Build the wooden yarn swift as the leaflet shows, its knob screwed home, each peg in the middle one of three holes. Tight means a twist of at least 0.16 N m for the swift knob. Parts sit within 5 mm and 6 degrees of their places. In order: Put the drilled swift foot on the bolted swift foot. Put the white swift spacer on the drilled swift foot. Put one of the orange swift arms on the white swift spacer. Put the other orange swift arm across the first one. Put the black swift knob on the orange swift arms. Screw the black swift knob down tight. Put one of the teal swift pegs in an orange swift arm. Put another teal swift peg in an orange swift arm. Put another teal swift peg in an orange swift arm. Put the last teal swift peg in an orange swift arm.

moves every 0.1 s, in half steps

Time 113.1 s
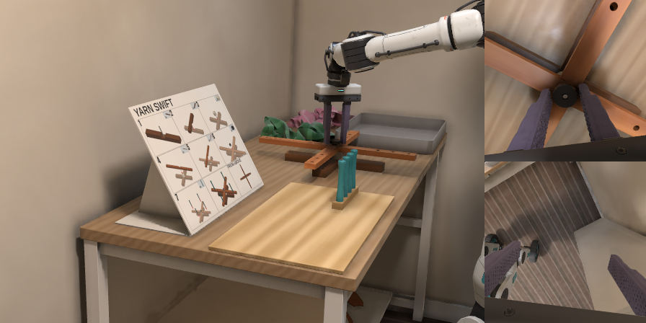C515 R741536776500600499587501550128e795478723 L576613732500600500403500477041e576539657

L500500500500436500500
L500500500500408500500
L500500500500400498500
L500502500500398498500
L498500500500396500500e502502502
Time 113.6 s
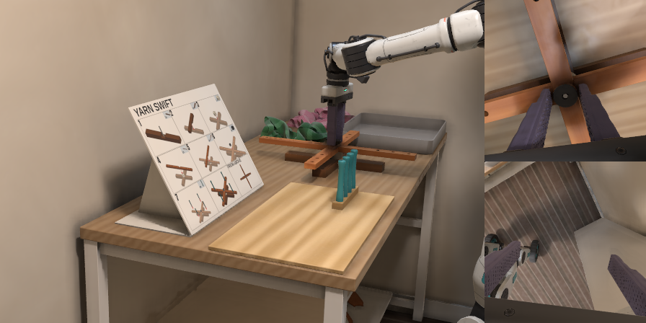C515 R741536776500600499587501550128e795478723 L576613733501600500455500411041e576541656

L500500498498398500500
L500500500500398500500
L500502500500398500500
L500500500500398500500
L500500500500398500500
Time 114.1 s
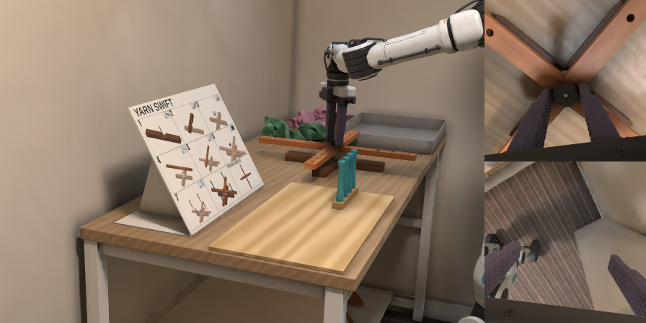C515 R741536776500600499587501550128e795478723 L574613734501600501549500413041e577543656

L502500498500398500500e502508500
L500500500500398500500
L498500500500398500500
L500500500500398498500
L500500500500398500500e504506502
